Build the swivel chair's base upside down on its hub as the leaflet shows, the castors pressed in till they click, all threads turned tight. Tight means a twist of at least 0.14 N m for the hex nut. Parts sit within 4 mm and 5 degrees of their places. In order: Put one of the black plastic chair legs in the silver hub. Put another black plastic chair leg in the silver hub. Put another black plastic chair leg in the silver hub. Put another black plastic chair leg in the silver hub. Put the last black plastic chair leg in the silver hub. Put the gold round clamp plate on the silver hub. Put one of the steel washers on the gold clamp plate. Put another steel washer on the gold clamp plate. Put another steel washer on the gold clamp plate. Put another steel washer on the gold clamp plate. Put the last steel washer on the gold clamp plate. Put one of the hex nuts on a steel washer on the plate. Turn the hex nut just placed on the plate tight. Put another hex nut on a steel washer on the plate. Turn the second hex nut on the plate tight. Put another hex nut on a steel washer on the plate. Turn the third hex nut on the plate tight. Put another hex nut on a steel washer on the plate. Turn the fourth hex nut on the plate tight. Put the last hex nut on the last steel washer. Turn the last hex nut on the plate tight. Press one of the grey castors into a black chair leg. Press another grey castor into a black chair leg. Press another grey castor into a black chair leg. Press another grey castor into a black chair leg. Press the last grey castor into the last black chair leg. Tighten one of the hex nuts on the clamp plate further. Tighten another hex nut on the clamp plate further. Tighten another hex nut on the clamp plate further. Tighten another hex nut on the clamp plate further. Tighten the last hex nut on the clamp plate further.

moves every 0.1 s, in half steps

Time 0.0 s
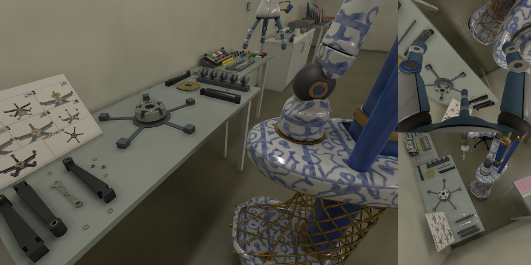C534 R562538463500600500479500402142t500418647i571541647m429541647e606473394

hold
R500498500t500506500i495497500m505497500
R500496500t500512500i490494500m510494500
R500494500t500511500i490494500m510494500
Rt500509499i491495499m509495499
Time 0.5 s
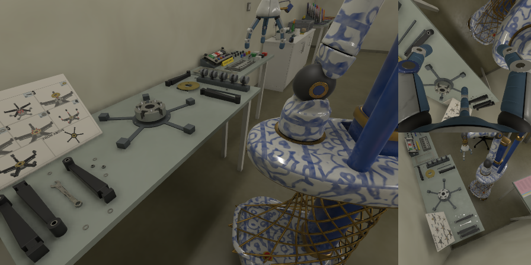C534 R562537463500600500479500402126t500429647i562535647m438535647e606473394

Rt500506500i491495500m509495500
Rt500505500i490495500m510495500
Rt500506500i490494500m510494500
R500496500t500507500i490494500m510494500
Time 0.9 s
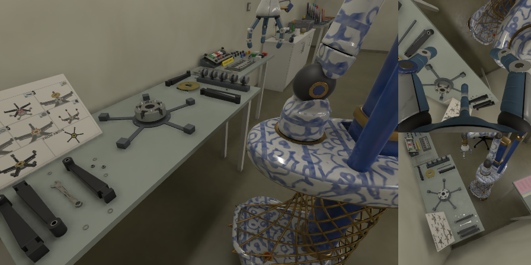C534 R562537463500600500479500402107t500435647i552530647m448530647e606473394

R500482500t500508500i490494500m510494500e500482500
R500464500t500508500i490494500m510494500e500464500
R500452500t500508500i490494500m510494500e500454500
R500448500t500508500i490494500m510494500e500456500
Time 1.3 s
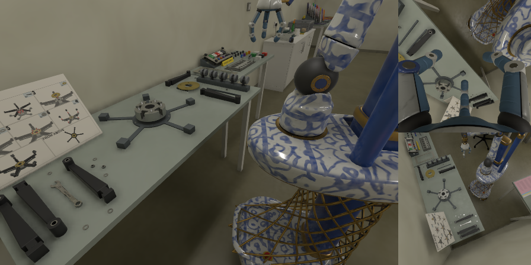C534 R562531463500600500479500402079t500446647i539522647m461522647e606467394

R500450500t500508500i496497500m504497500e500458500
R500460500t500510500i495497500m505497500e500458500
R500474500t500512500e498460501
Rt500503500i494497499m506497499
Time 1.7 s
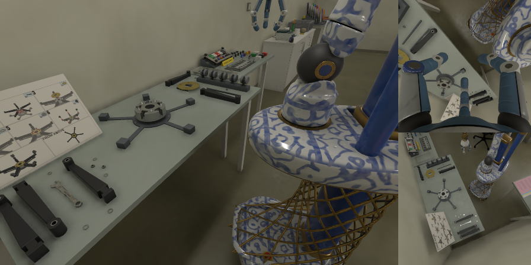C534 R562522463500600500480500402061t500458647i532518647m468518647e606458394

Rt500514497i480489493m520489493
Rt500504500i500501500m500501500
Ri505503501m495503501
hold
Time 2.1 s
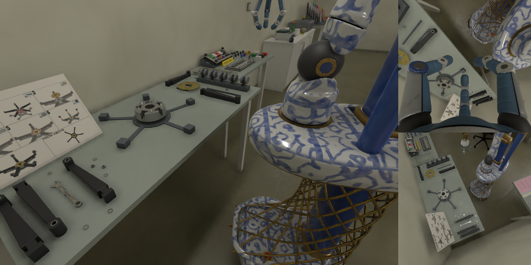C534 R562522463501600500479500402048t500465646i526516646m474516646e606457394

B501500499
B505502496
B512506491
B519509485
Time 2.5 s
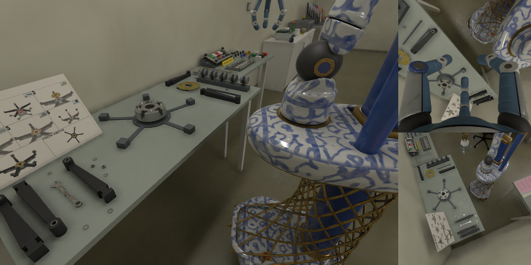C534 R561522463500600500478500402055t500464647i531518646m469518646e603457393

B526512479
B533514474
B538517470
B543518467
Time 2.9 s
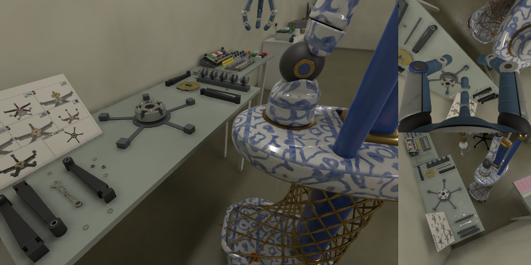C534 R553522462500600500471500404055t500464647i531518646m469518646e590457390

B546520464
R499500501 B549521461
B550522460
B552522460
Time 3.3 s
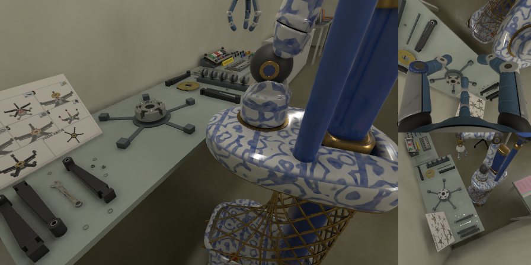C534 R539522463500600500461500408055t500464647i531518646m469518646e568457387

B551521461
B549520462
B546520463
B542519466
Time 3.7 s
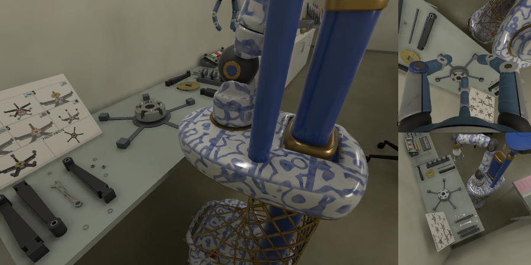C534 R526522465501600500451500413055t500464647i531518646m469518646e546457386

B538517470
B533514475
B526511480
B519508485
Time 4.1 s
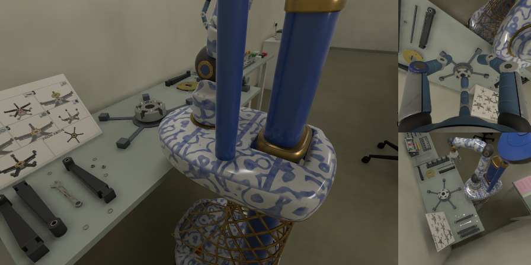C534 R516522468501600500444500417055t500464647i531518646m469518646e531457387

B512506490
hold
hold
hold
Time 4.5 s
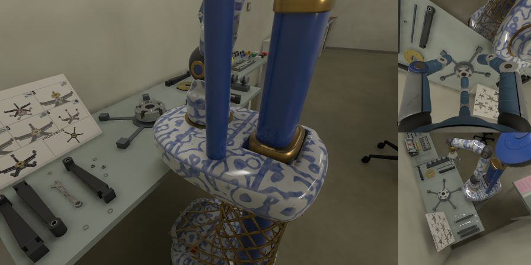C534 R515522468501600500443500418055t500464647i531518646m469518646e528457387

hold
hold
hold
hold
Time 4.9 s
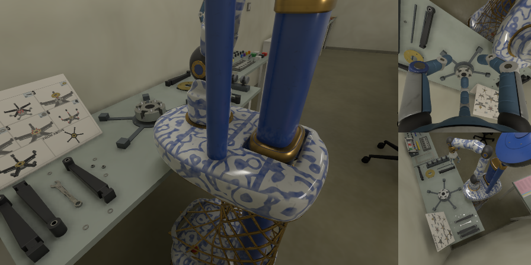C534 R515522468501600500443500418055t500464647i531518646m469518646e528457387

E509504
E532516
E563531
E588543
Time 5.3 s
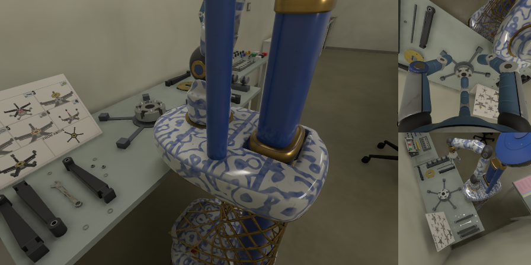C534 R515522468501600500443500418055t500464647i531518646m469518646e528457387

E595546
E579538
hold
hold
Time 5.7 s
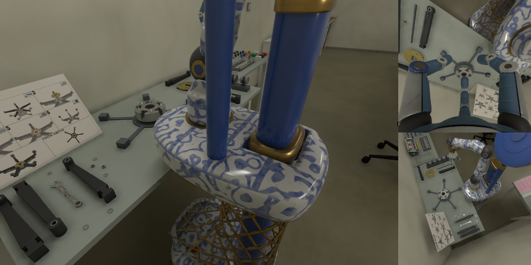C534 R515522468501600500443500418055t500464647i531518646m469518646e528457387

hold
hold
hold
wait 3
R492500503500502500500
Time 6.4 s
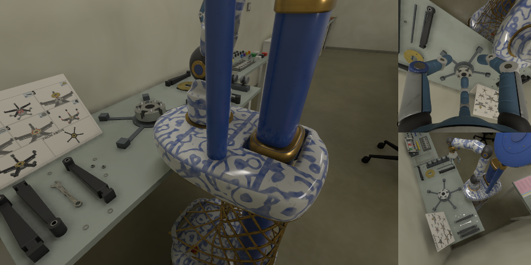C534 R515522468501600500443500418055t500464647i531518646m469518646e528457387

R480502507500506500500
R464504511502510499500
R447506515503516498500e485496518
R429510518504522499500e480494524
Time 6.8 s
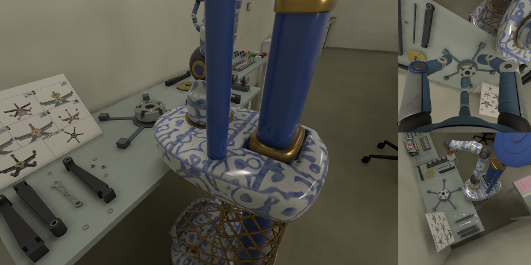C534 R508523470502600501437502422055t500464647i531518646m469518646e525456390

R413514519504526499500e471492528
R394518516506530501500e460492530
R379522509504534502500e453494531
R366526501505538504500e445494529
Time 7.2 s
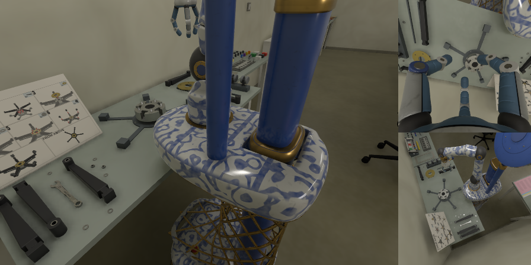C534 R483527473502600504420504441055t500464647i531518646m469518646e516455396

R355532489505542504500e440496525
R344540473505544507500
R337548456505548507500
R335556440503550508500
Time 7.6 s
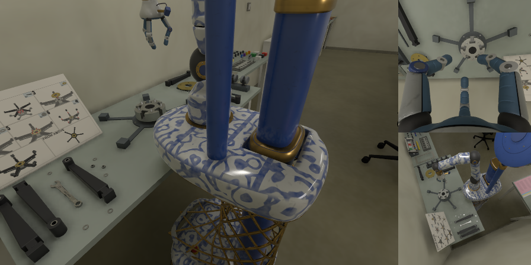C534 R450537467502600507405504470055t500464647i531518646m469518646e502454401

R339564420501552509500
R345570401500554510500e417512490
R356574381498556511500e418516477
R370578367497558510500
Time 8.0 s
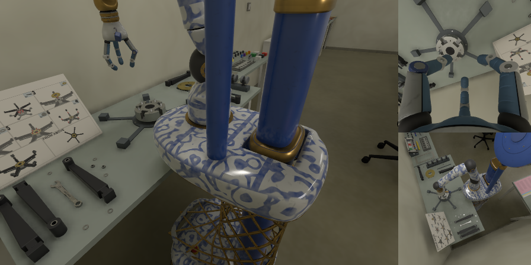C534 R418552445499600507400499510055t500464647i531518646m469518646e484457399

R387584357496558508500
R407586350496556508500
R425586345493556507500
R445586345492554506500
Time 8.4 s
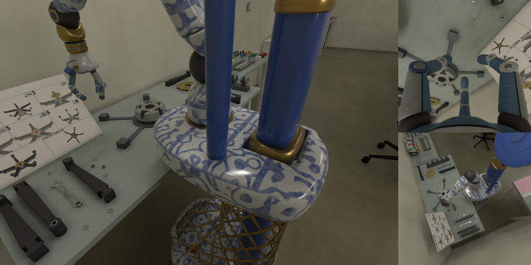C534 R400570413498600505413496549055t500464647i531518646m469518646e468463390

R462584351493552505500
R479580358495550503500e460530447
R493574368494546502500e468528451
R503568386494542502500e475528454
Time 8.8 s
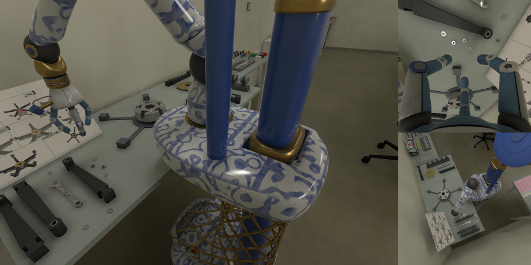C534 R396585388499600503432497574055t500464647i531518646m469518646e459469378

R509560398496538501500e481526455
R515552414496532498500e485524462
R515542431497526500500e490520468
R512534448497520500500
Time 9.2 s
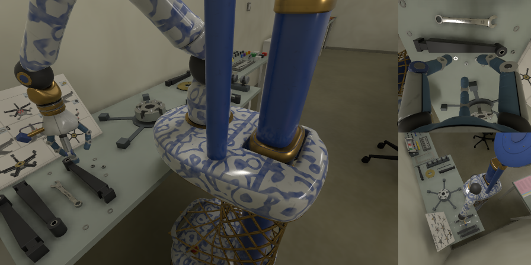C534 R398596369500600501452499588055t500464647i531518646m469518646e455475369

R511522463497514500500
R508512480498508501500
R504504492
hold
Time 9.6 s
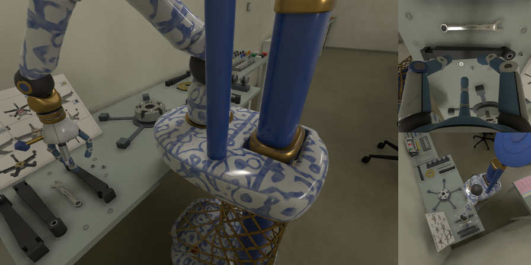C534 R400600364500600500458500591055t500464647i531518646m469518646e455476366

hold
hold
R500504503
R500512503
R498530501499502498500
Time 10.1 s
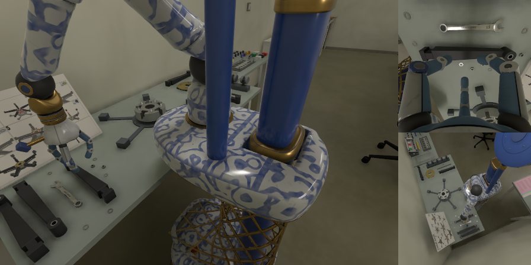C534 R400602364500600500458500591055t500464647i531518646m469518646e454477366

R500544500
R500542500500500500500
R501530502
R501516502
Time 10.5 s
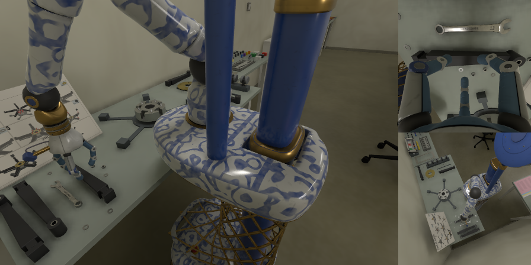C534 R400609364500600500459500591055t500464647i531518646m469518646e450481365

hold
hold
hold
R499514498
R499530498500498500500
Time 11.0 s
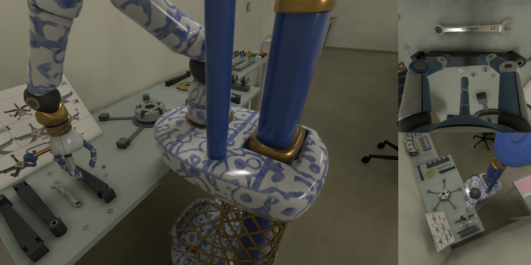C534 R400611364500600500459500591055t500464647i531518646m469518646e449482365

R500546500
R500552500500498500500
R500546500
R500532500
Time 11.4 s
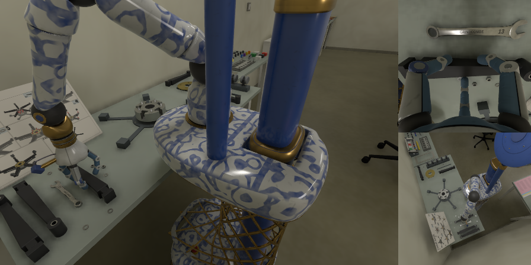C534 R400620364501600500458500591055t500464647i531518646m469518646e443489364

R503516500
hold
R500500500
Rt500503500i498499500m502499500
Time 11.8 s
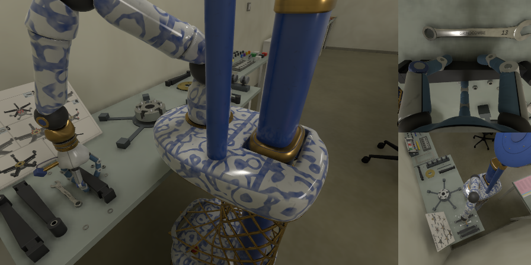C534 R400623364500600500458500591055t500465647i531518646m469518646e442490364

Rt500509500i493496500m507496500
Rt500512500i490494500m510494500
Rt500512500i490494500m510494500
Rt500506499i496498500m499500500
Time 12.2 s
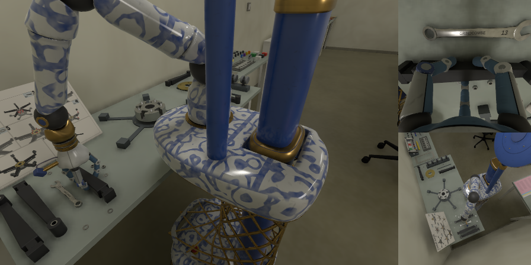C534 R400623364500600500458500591039t500474648i522512647m474516648e442490364

Rm502498499
Rt500506497i496498498m507494497
Rt500508497i492496497m512492496
Rt500510496i490494495m514490494
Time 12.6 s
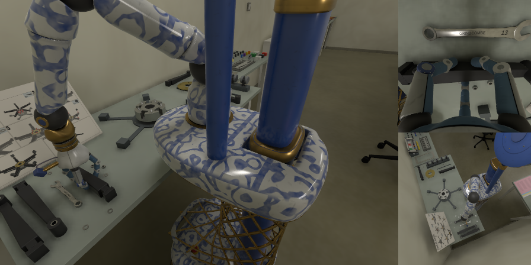C534 R400623364500600500458500591036t500476647i520510646m474517647e442490364

hold
hold
R500480500i493498498
R500458500i493499498m513490495
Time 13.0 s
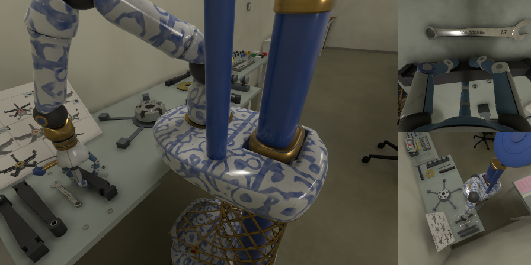C534 R400621364500600500458500591032t500478646i518507644m475517647e443489364

R500430500498498501500
R500408500498494501500
R501394502498490501500
R501388502498490501500
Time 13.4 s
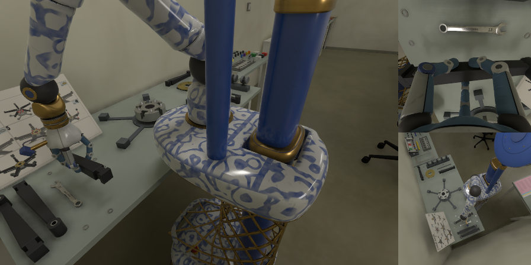C534 R400601364499600499453501588031t500479645i518506644m474517647e452478367

R502386506498490501500
R505386514498488501500t500505498i493502498
R507390527498488501500
R510398542498488501500i494504499
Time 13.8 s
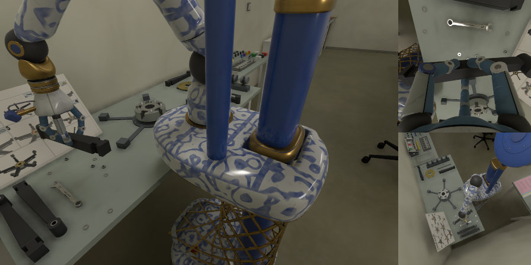C534 R401578368497600497446501584029t500480645i516505644m473516647e466466374

R515412563498488501500
R519426579498490501500
R522448594498490501500t500503499i494505498m515491494
R524470603498488501500
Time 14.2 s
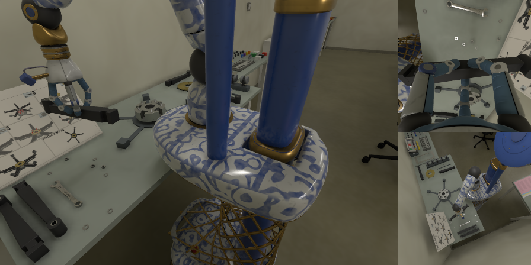C534 R405564385496600495439502579029t500481645i516506644m473517647e476459385

R523486609498488501500
R519494611498488501500
R513498613501490502500
R509500614501490502500
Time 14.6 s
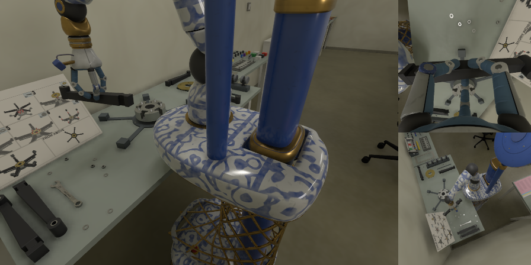C534 R408563406495600493433502575029t500481645i516506643m473517647e479458392

R499500613500488503500t500502499i493505499
R492498613500488503500
R483498612500488503500
R478498611500490503500
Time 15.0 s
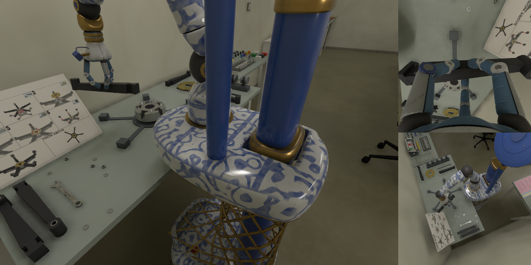C534 R406564432494599491427501568029t500481645i516507644m473517647e472461399

R469500609502490503500e442530536
R463502607502488503500e438538541
R459508605501488504500t500501500i494505499m517491494e438544551
R459520602501488504500
